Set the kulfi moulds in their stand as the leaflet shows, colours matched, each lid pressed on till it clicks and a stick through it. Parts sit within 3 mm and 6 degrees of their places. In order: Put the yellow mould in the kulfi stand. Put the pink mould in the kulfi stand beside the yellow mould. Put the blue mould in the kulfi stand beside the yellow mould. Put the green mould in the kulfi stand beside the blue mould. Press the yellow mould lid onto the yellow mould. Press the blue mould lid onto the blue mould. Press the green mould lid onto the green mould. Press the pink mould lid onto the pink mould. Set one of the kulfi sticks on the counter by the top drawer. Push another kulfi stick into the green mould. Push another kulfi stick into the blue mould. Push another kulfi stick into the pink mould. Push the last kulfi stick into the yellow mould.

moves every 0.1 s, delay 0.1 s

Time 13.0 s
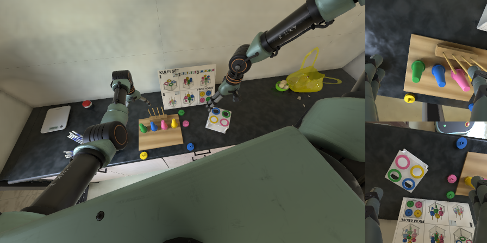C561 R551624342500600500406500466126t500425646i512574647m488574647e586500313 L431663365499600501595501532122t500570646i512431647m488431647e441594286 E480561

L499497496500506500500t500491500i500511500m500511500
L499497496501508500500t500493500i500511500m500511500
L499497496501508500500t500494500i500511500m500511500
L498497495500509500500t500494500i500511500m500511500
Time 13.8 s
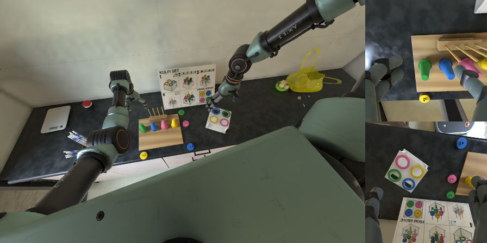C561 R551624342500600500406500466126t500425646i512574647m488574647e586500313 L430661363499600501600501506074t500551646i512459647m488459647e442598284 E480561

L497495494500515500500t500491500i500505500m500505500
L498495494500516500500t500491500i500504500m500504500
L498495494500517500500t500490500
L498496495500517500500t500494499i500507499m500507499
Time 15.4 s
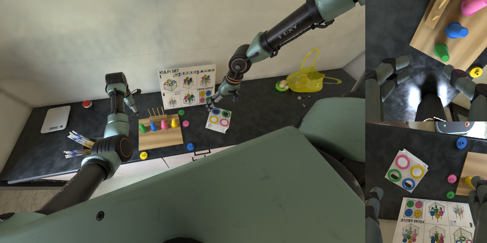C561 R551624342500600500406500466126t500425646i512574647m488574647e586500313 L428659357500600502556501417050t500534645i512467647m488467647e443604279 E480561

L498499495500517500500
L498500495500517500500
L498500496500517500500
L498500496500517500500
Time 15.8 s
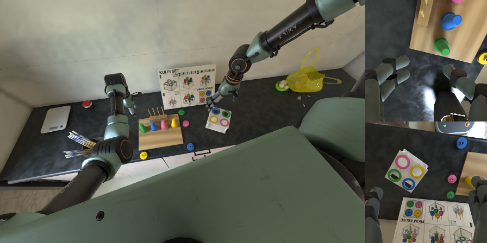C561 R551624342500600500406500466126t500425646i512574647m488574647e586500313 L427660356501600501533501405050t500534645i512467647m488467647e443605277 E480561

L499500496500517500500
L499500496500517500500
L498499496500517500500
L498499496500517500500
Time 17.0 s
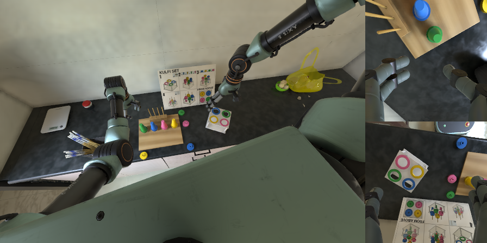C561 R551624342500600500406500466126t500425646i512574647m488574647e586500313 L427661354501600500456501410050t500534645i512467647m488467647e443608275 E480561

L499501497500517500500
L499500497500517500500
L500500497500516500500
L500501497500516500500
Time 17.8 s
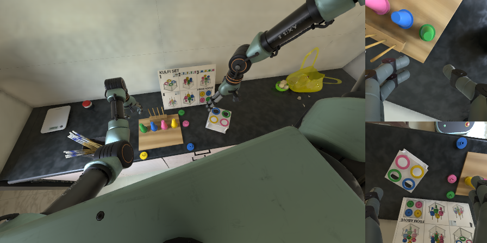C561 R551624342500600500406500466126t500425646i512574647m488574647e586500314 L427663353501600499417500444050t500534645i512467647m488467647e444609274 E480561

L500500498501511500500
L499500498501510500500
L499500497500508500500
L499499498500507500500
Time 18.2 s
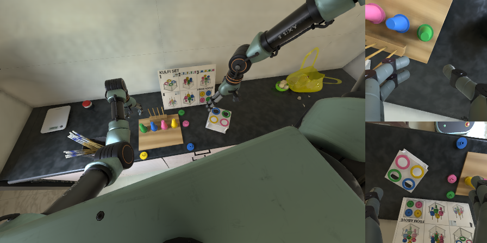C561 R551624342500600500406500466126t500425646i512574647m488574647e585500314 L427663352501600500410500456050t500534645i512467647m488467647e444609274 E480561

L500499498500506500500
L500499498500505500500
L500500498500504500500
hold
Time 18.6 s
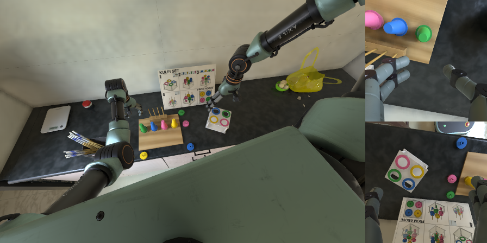C561 R551624342500600500406500466126t500425646i512574647m488574647e586500313 L427663352501600499406500465050t500534645i512467647m488467647e444609274 E480561

L499499499
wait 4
L499498497
hold
hold
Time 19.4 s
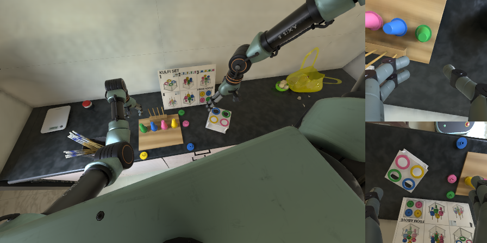C561 R551624342500600500406500466126t500425646i512574647m488574647e586500313 L427663352501600499406500465050t500534645i512467647m488467647e444609274 E480561

L500499498
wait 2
B498497497
B491487487
L501498498 B482474475
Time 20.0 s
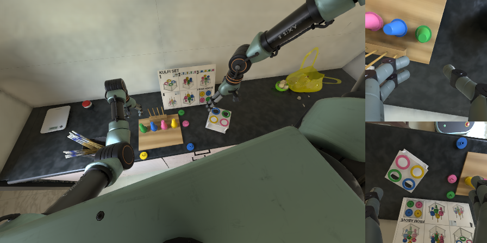C561 R551624342500600500406500466126t500425646i512574647m488574647e586500313 L427663352501600499406500465050t500534645i512467647m488467647e445609273 E480561

B475463465
B471457459
B469456457
B472461461
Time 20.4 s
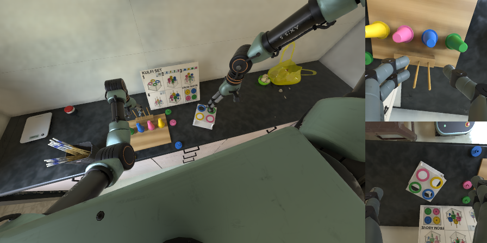C561 R552624341500600500406500466126t500425646i512574647m488574647e589500312 L428663351501600499406501465050t500534645i512467647m488467647e446610272 E481561

B480471471
B489484483
hold
hold
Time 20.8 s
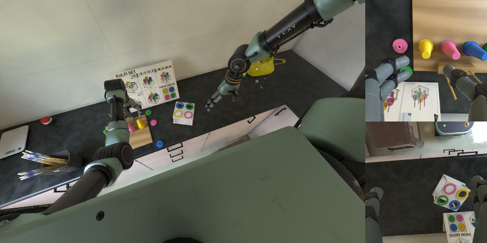C561 R548624342499600500406499466126t500425646i512574647m488574647e579499315 L424663352500600499406499465050t500534645i512467647m488467647e439609275 E480561

hold
hold
hold
hold
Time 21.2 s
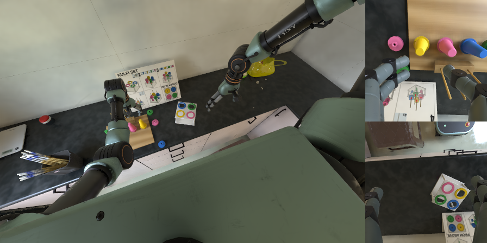C562 R551624342500600500406500466126t500425646i512574647m488574647e588500313 L428664352501600499406501465050t500534645i512467647m488467647e446609273 E481561

hold
hold
hold
hold
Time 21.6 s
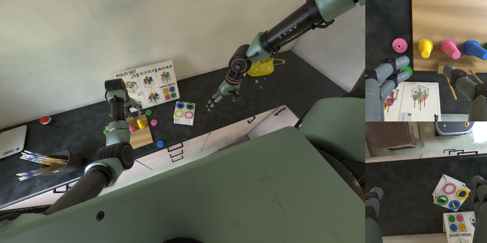C561 R550624342499600500406499466126t500425646i512574647m488574647e584500314 L426663352500600499406500465050t500534645i512467647m488467647e443610274 E480561

L501499499
R501499497500500501500 L503498498
R499499497500500503500
R495498497500501505500
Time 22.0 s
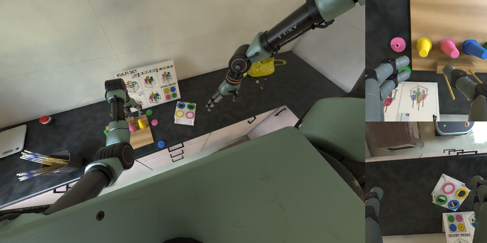C561 R551624342499600500406499466126t500425646i512574647m488574647e586500313 L427663352501600499406500465050t500534645i512467647m488467647e445610273 E480561

R490498498500501507500
R486497499500501509500
R484496500500502510500
R483495500501503512500
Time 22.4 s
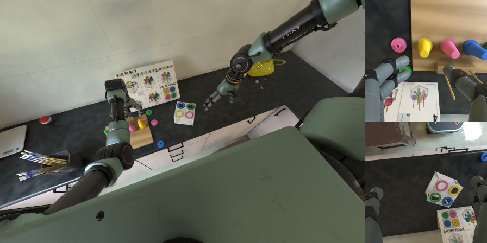C561 R546623342489599500406490467126t500425646i512574647m488574647e589501313 L427663352501600499406500465050t500534645i512467647m488467647e444610273 E480561

R482493501502503514500
R480491502502503516500
R478489505503504517500
R478486509504505518500
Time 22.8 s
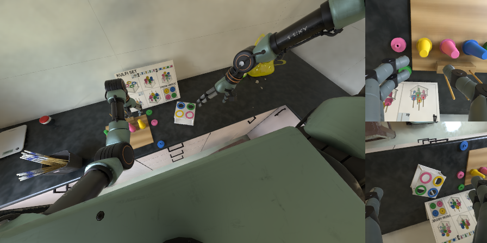C561 R537621343469595502409471471126t500425646i512574647m488574647e596504311 L427663352501600499406500465050t500534645i512467647m488467647e444610273 E480561

R478484511506506519500
R479481515507507520500
R483478518508509520500
R487475521509511519500
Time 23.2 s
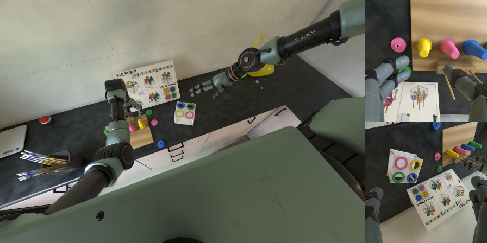C561 R526613351442580516419446476126t500425646i512574647m488574647e608513307 L427663352501600499406500465050t500534645i512467647m488467647e444609273 E480561

R491474523509512518500
R497474525510514517500
R502476527510516516500
R508478527509518515500e523533487
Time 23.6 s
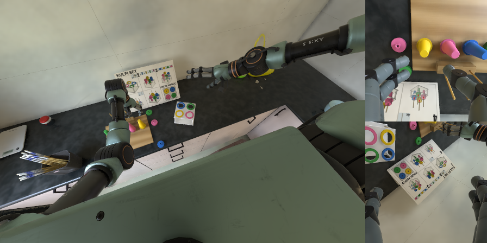C561 R522602363429558539432429482126t500425646i512574647m488574647e618524302 L427663352501600499406500465050t500534645i512467647m488467647e444610273 E480561

R515482526507519513500e522537486
R521488525505520510500e519539485
R524495521503520507500e516539486
R525501516499520505500e513542486
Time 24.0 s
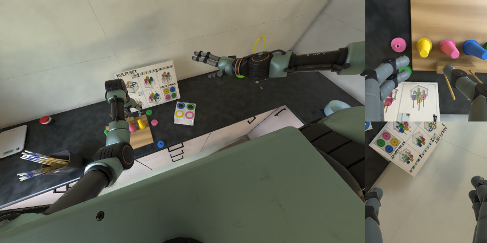C561 R528596375433543561441420492126t500425646i512574647m488574647e625536297 L427663352501600499406500465050t500534645i512467647m488467647e444610273 E480561

R525509510496519504500e510544485
R523517504493517502500e507545486
R519523498489514501500e503545487
R514529491486511501500
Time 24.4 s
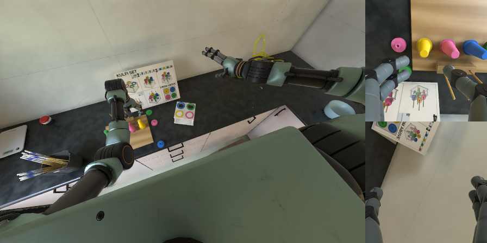C561 R538600382450543575447416513126t500425646i512574647m488574647e629554291 L427663352501600499406500465050t500534645i512467647m488467647e444610273 E480561

R506532484484506500500
R499534479483501500500
R492533477482496501500
R487531476483492502500
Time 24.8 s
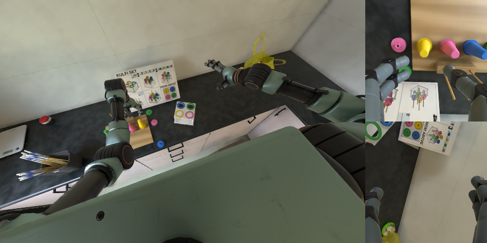C561 R542614377457560567450422537126t500425646i512574647m488574647e628574285 L427663352501600499406500465050t500534645i512467647m488467647e444609273 E480561

R485527479486489503500
R485526483488488504500
R486524488490487504500
R487523493492486505500
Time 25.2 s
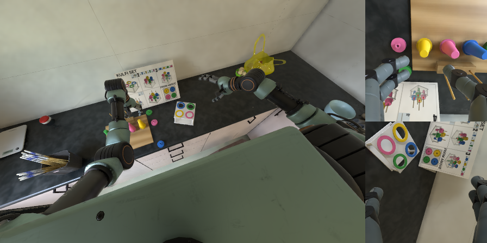C561 R535628368445571545447429547126t500425646i512574647m488574647e620593282 L427663352501600499406500465050t500534645i512467647m488467647e444609274 E480561

R488523497494486505500
R489523499495486506500
R487523499497486507500
R485521498498486508500
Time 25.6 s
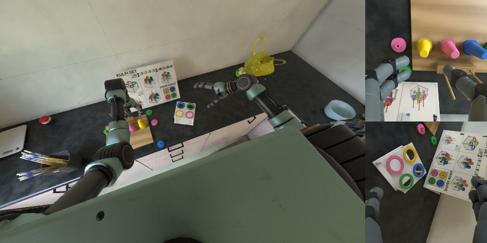C561 R530638366432569524444429542126t500425646i512574647m488574647e607607282 L427663352501600499406500465050t500534645i512467647m488467647e444609274 E480561

R482519497499486508500
R478517495500486510500
R475514493501486511500
R474509491501486512500
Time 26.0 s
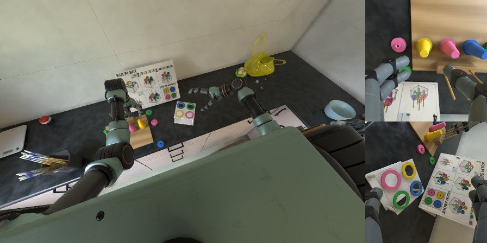C561 R522647364419559507446422532126t500425646i512574647m488574647e593616285 L427663352500600499406500465050t500534645i512467647m488467647e444609273 E480561

R472506490502487513500
R471503489503488513500
R471501488503488514500
R471498488504489514500
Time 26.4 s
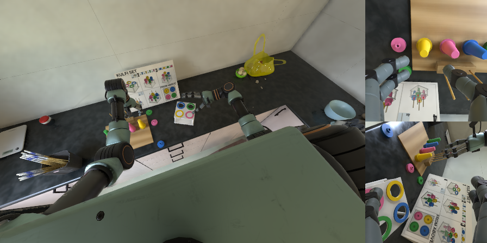C561 R511650360409542491458412519126t500425646i512574647m488574647e581620289 L427663352501600499406500465050t500534645i512467647m488467647e444609273 E480561

R472496488504490514500
R475495488504491513500
R476494488504492512500
R478493489503494511500
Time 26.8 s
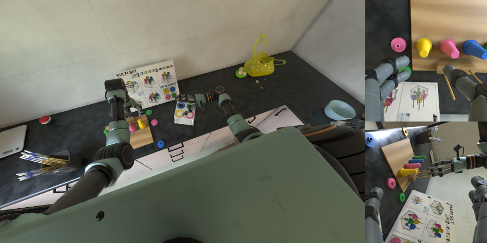C561 R499649355405522478475403508126t500425646i512574647m488574647e569622292 L427663352501600499406500465050t500534645i512467647m488467647e444610273 E480561

R481493490503495511500
R484493491503495510500
R486494493502496508500
R489495493502497506500
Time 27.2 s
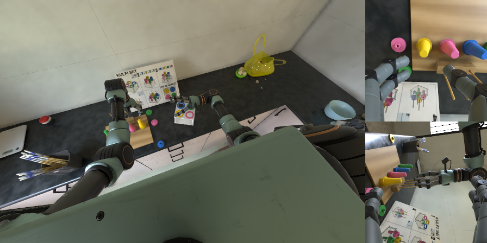C561 R491646351405508471491400502126t500425646i512574647m488574647e562622294 L427663352501600499406500465050t500534645i512467647m488467647e444610273 E480561

R492495494502498505500
R494496495501499504500
R496498497501499502500
hold
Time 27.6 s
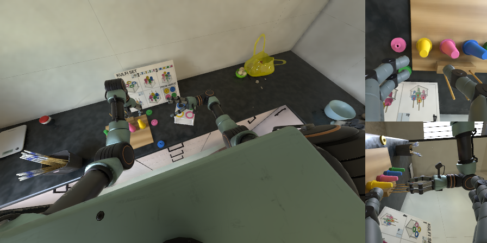C561 R487644349405500468500400500126t500425646i512574647m488574647e558622295 L427663352501600499406500465050t500534645i512467647m488467647e444610273 E480561

hold
hold
hold
R501498498
R501498497
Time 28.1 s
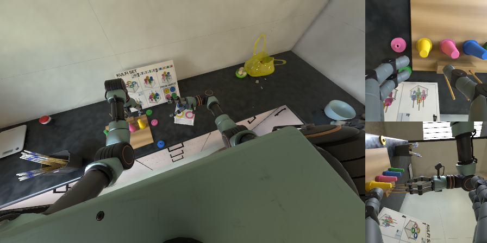C561 R486644349406500467500400499126t500425646i512574647m488574647e558622295 L427663352501600499406500465050t500534645i512467647m488467647e444610273 E480561

hold
hold
hold
L500504499
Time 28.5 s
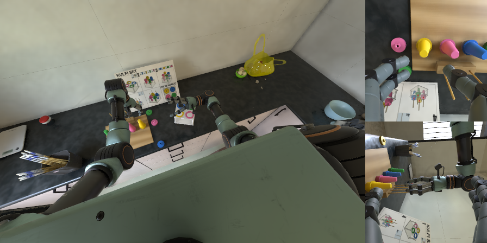C561 R487644349406500467500400499126t500425646i512574647m488574647e558622295 L427663352501600499406500465050t500534645i512467647m488467647e444610273 E480561

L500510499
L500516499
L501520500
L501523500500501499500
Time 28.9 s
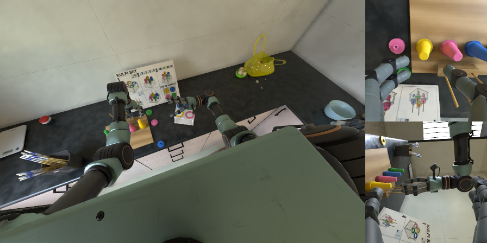C561 R487644349406500467500400499126t500425646i512574647m488574647e558622295 L427669352501600499406500465050t500534645i512467647m488467647e444610273 E480561

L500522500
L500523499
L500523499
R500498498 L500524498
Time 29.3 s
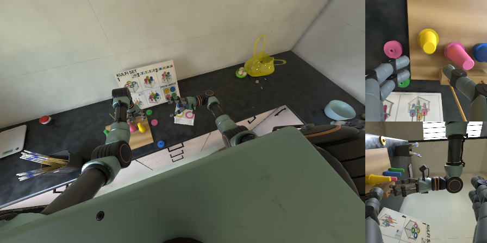C561 R487644349406500467500400499126t500425646i512574647m488574647e558622295 L427681352501600499406501466050t500534645i512467647m488467647e442608275 E480561

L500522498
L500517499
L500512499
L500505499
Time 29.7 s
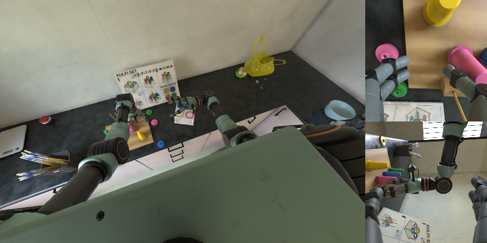C561 R487644349406500467500400499126t500425646i512574647m488574647e558622295 L427689353501600499406501466050t500534645i512467647m488467647e440606277 E480561

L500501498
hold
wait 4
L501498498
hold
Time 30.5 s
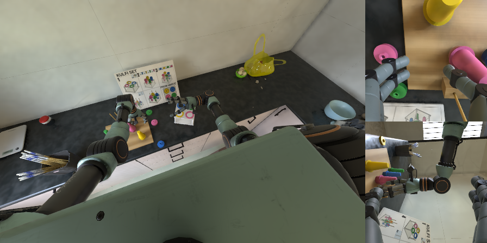C561 R487644349406500467500400499126t500425646i512574647m488574647e558622295 L427690353501600499406501466050t500534645i512467647m488467647e439605277 E480561

hold
hold
L501499497
L501499495
L501499493
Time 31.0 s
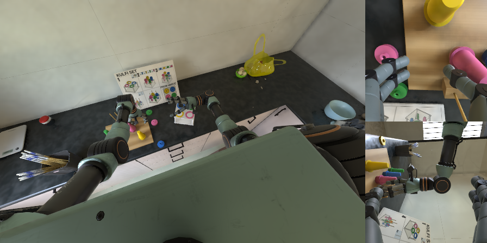C561 R487644349406500467500400499126t500425646i512574647m488574647e558622295 L428690352501600499406501466050t500534645i512467647m488467647e440606277 E480561

L501498493
L502498493
L502498493
L501499493500500499500
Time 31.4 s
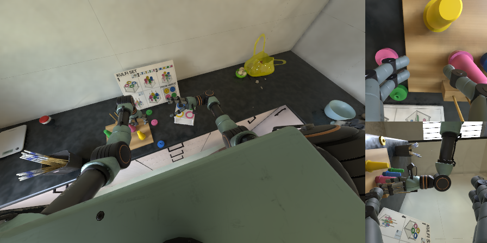C561 R487644349406500467500400499126t500425646i512574647m488574647e558622295 L429689350501600499406501466050t500534645i512467647m488467647e442610273 E480561

L501499493
L501499493
L501499493
L501499493
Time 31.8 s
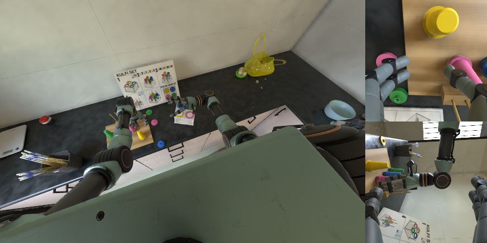C561 R487644349406500467500400499126t500425646i512574647m488574647e558622295 L429689347502600499406502466050t500534645i512467647m488467647e443612271 E480561

L501499492501500499500
L500499493501500498500
L498499492501500498500
L498499493501500498500
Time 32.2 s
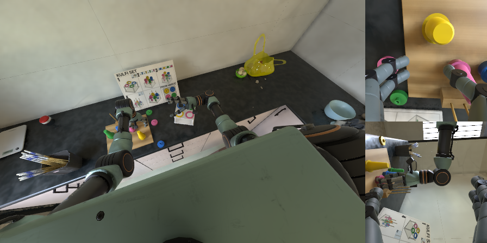C561 R487644349406500467500400499126t500425646i512574647m488574647e558622295 L429689345504600500406504466050t500534645i512467647m488467647e443614268 E480561

L499499493500500498500
L499499493500500498500
L499499493501500498500
L499500493501500498500
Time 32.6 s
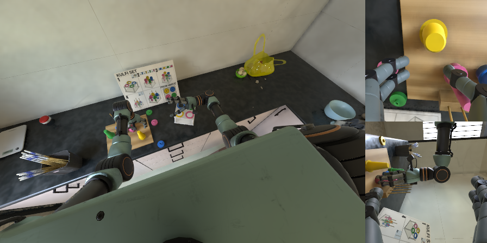C561 R487644349406500467500400499126t500425646i512574647m488574647e558622295 L429689342507600501406507466050t500534645i512467647m488467647e443617264 E480561

L499499493501500498500
L498498493501500498500
L499499493
L500500493500500499500
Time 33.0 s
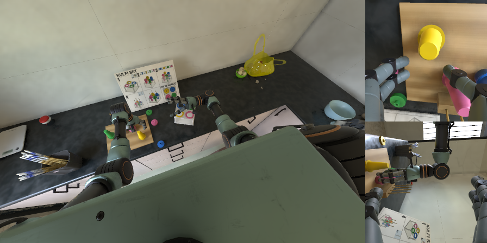C561 R487644349406500467500400499126t500425646i512574647m488574647e558622295 L428689340510599502406510466050t500534645i512467647m488467647e442619261 E480561

L501499494500500498500
L500499493
L500499493501500499500
L501499493
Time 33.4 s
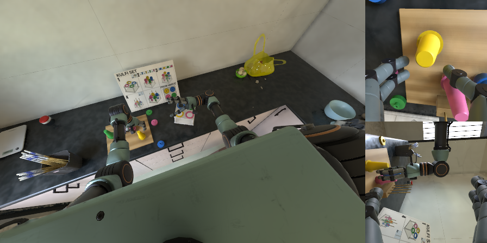C561 R487644349406500467500400499126t500425646i512574647m488574647e558622295 L428689337512599502407512467050t500534645i512467647m488467647e442620259 E480561

L501499494
L502500493500500499500
L502499494
L501499494
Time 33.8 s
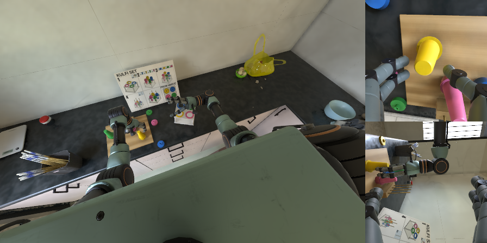C561 R487644349406500467500400499126t500425646i512574647m488574647e558622295 L429689335513599503407513467050t500534645i512467647m488467647e443622256 E480561

L501499493
L502499493
L502499493500500499500
L502499494
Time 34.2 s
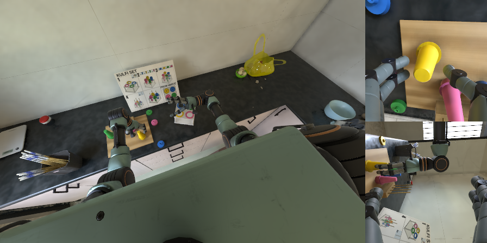C561 R487644349406500467500400499126t500425646i512574647m488574647e558622295 L430689333513599503407514467050t500534645i512467647m488467647e444623254 E480561

L502500494
L501499496
L500499498501500500500
hold
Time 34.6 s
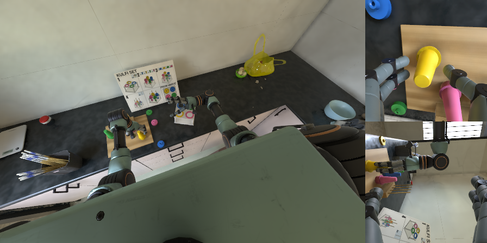C561 R487644349406500467500400499126t500425646i512574647m488574647e558622295 L430689331514599504407514467050t500534645i512467647m488467647e445624252 E480561

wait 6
Lt500495500i500505500m500505500
hold
Lt500495500i500505500m500505500
Lt500495500i500505500m500505500
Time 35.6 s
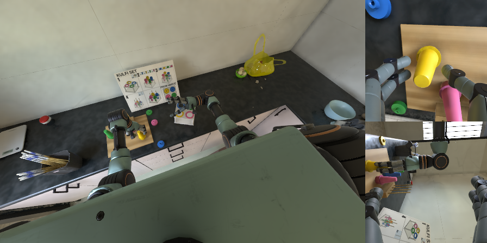C561 R487644349406500467500400499126t500425646i512574647m488574647e558622295 L430689331514599504407514467043t500531646i512470647m488470647e445624252 E480561

Lt500495500i500505500m500505500
Lt500495500i500505500m500505500
Lt500495500i500505500m500505500
Lt500495500i500505500m500505500
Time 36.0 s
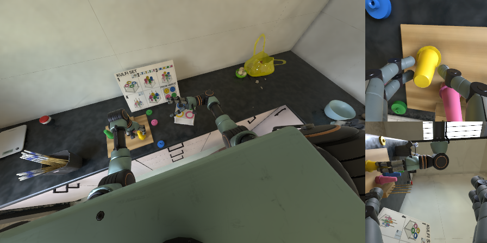C561 R487644349406500467500400499126t500425646i512574647m488574647e558622295 L430689331514599504407514467032t500525645i512476647m488476647e445624252 E480561

Lt500495500i500505500m500505500
Lt500495500i500505500m500505500
Lt500500499i500505500m500501500
Lt500497499i500502499m500503499
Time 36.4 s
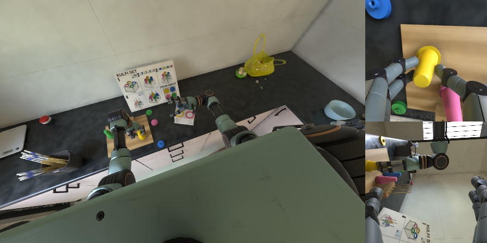C561 R487644349406500467500400499126t500425646i512574647m488574647e558622295 L430689331514599504407514467023t500521646i512482647m488481647e445624252 E480561

L500500499t500493498i500504498m500505498
Lt500491497i500504498m500505498
Lt500493498
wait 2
Rt500505500i500495500m500495500 L500495499500500499500
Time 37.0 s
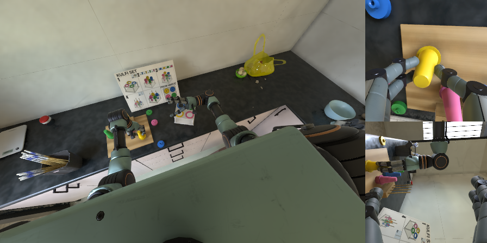C561 R487644349406500467500400499126t500425646i512574647m488574647e558622295 L430690331514599504407514467021t500520645i512482647m488481647e445624252 E480561

Rt500512500i500488500m500488500 L500491499
R499499498t500511500i500489500m500489500 L500487499501500498500
Rt500510499i500490499m500490499 L500484499501500497500i500505498
R499500498t500507500i500489500m500489500 L500481499501500496500t500493497m500505498
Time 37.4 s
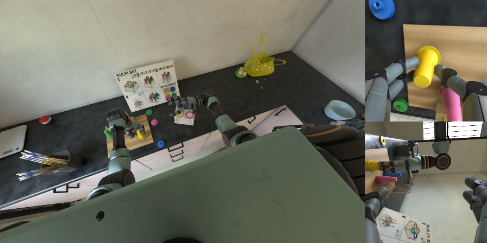C561 R486644349406500467500400499108t500437646i512562647m488562647e558622295 L431686331516599504407517467021t500520645i512482647m488481646e444624251 E480561

R498500498t500506500i500489500m500489500 L502479499502500494500
R498500498t500505500i500488500m500488500 L503478500504500491500
R498500498t500506500i500489500m500489500 L504478501504500488500m500506499
R498500498t500507500i500489500m500489500 L505479501505500486500
